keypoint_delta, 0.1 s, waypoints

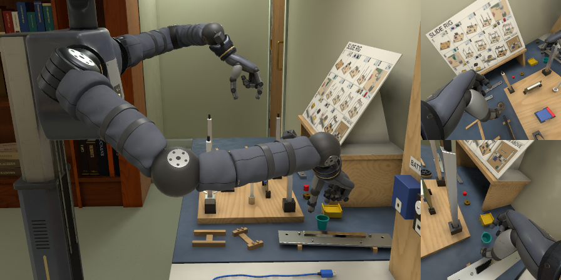R 264 466 922, -17 96 21, 76 0 65, 33, tips 15 13 125, 16 79 125, 6 43 74, -10 40 66, -21 39 60. L 110 262 1278, 0 98 -20, -100 0 1, 35, tips 15 -12 124, 15 -81 125, 7 -44 74, -10 -40 66, -21 -39 60. Base. Camera 1362, -1 30 95, 100 2 0

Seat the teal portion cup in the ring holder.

R506504510519503502491503481t501514498i501484498m500500497r500500497l500500498 L517507530506501506497500506t500500500i500500500m500500500r500500500l501500500 B500500500
